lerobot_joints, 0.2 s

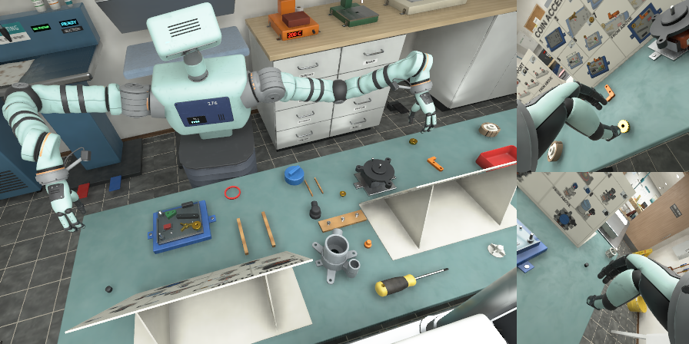R joints 119 100 -95 116 -109 66 -162, 528 -317 154, 0 0 -100, 99 17 0, 35, tips 12 16 105, 18 63 105, 3 63 106. L joints -13 62 76 81 107 -115 15, 251 734 88, 0 -2 -100, -94 -34 1, 44, tips 13 -11 104, 18 -68 105, 3 -68 105. Torso joints 156. Base. Camera 973 164 738, -67 0 -74, 9 99 -8
{"right_j1.pos": 119.1, "right_j2.pos": 99.6, "right_j3.pos": -95.0, "right_j4.pos": 115.9, "right_j5.pos": -109.1, "right_j6.pos": 66.4, "right_j7.pos": -162.5, "right_grip.pos": 44, "right_thumb_x.pos": 12.4, "right_thumb_y.pos": 15.5, "right_thumb_z.pos": 104.7, "right_index_x.pos": 17.9, "right_index_y.pos": 63.1, "right_index_z.pos": 105.2, "right_middle_x.pos": 3.3, "right_middle_y.pos": 63.4, "right_middle_z.pos": 105.6, "left_j1.pos": -12.8, "left_j2.pos": 62.1, "left_j3.pos": 75.9, "left_j4.pos": 80.8, "left_j5.pos": 107.4, "left_j6.pos": -115.1, "left_j7.pos": 15.1, "left_grip.pos": 55, "left_thumb_x.pos": 13.1, "left_thumb_y.pos": -11.0, "left_thumb_z.pos": 104.3, "left_index_x.pos": 17.9, "left_index_y.pos": -67.8, "left_index_z.pos": 105.4, "left_middle_x.pos": 3.3, "left_middle_y.pos": -67.7, "left_middle_z.pos": 104.8, "t1.pos": 155.6, "forward.pos": 0.0, "left.pos": 0.0, "turn_left.pos": 0.0}

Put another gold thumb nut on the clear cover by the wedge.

{"right_j1.pos": 119.2, "right_j2.pos": 99.6, "right_j3.pos": -95.0, "right_j4.pos": 115.9, "right_j5.pos": -109.1, "right_j6.pos": 66.5, "right_j7.pos": -162.5, "right_grip.pos": 43, "right_thumb_x.pos": 12.5, "right_thumb_y.pos": 15.3, "right_thumb_z.pos": 104.7, "right_index_x.pos": 17.9, "right_index_y.pos": 63.2, "right_index_z.pos": 105.2, "right_middle_x.pos": 3.3, "right_middle_y.pos": 63.5, "right_middle_z.pos": 105.5, "left_j1.pos": -9.4, "left_j2.pos": 58.7, "left_j3.pos": 75.0, "left_j4.pos": 80.0, "left_j5.pos": 101.1, "left_j6.pos": -113.0, "left_j7.pos": 11.2, "left_grip.pos": 55, "left_thumb_x.pos": 12.9, "left_thumb_y.pos": -11.3, "left_thumb_z.pos": 104.4, "left_index_x.pos": 17.7, "left_index_y.pos": -67.5, "left_index_z.pos": 105.4, "left_middle_x.pos": 3.4, "left_middle_y.pos": -67.8, "left_middle_z.pos": 104.8, "t1.pos": 155.3, "forward.pos": 0.0, "left.pos": 0.0, "turn_left.pos": 0.0}
